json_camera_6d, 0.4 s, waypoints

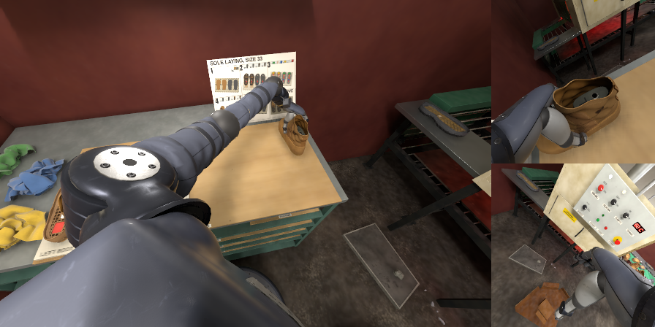R 562 250 160, 0 60 80, 94 -28 20, 96, tips 15 -12 123, 21 106 124, 4 106 125, -13 107 122, -28 104 102. L 217 -152 819, 4 75 66, -98 16 -12, 73, tips 15 -7 125, 21 -99 126, 4 -90 126, -13 -88 122, -28 -86 109. Base. Head 45 53. Camera 641, 0 -60 -80
{"right": {"position": [0.562, 0.250, 0.160], "rotation": [-0.345, -0.753, 0.560, 0.939, -0.278, 0.204], "gripper": 0.096, "thumb": [0.015, -0.012, 0.123], "index": [0.021, 0.106, 0.124], "middle": [0.004, 0.106, 0.125], "ring": [-0.013, 0.107, 0.122], "little": [-0.028, 0.104, 0.102]}, "left": {"position": [0.217, -0.152, 0.819], "rotation": [0.197, 0.643, -0.740, -0.980, 0.161, -0.121], "gripper": 0.073, "thumb": [0.015, -0.007, 0.125], "index": [0.021, -0.099, 0.126], "middle": [0.004, -0.090, 0.126], "ring": [-0.013, -0.088, 0.122], "little": [-0.028, -0.086, 0.109]}, "base": [0.000, 0.000, 0.000], "head": [0.780, 0.932]}

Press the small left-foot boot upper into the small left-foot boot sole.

{"right": {"position": [0.561, 0.250, 0.160], "rotation": [-0.347, -0.749, 0.564, 0.938, -0.280, 0.205], "gripper": 0.096, "thumb": [0.015, -0.012, 0.123], "index": [0.021, 0.106, 0.124], "middle": [0.004, 0.106, 0.125], "ring": [-0.013, 0.107, 0.122], "little": [-0.028, 0.104, 0.102]}, "left": {"position": [0.217, -0.152, 0.819], "rotation": [0.198, 0.643, -0.740, -0.979, 0.161, -0.121], "gripper": 0.048, "thumb": [0.017, -0.044, 0.118], "index": [0.021, -0.081, 0.129], "middle": [0.004, -0.073, 0.124], "ring": [-0.013, -0.086, 0.122], "little": [-0.028, -0.091, 0.109]}, "base": [0.000, 0.000, 0.000], "head": [0.780, 0.932]}
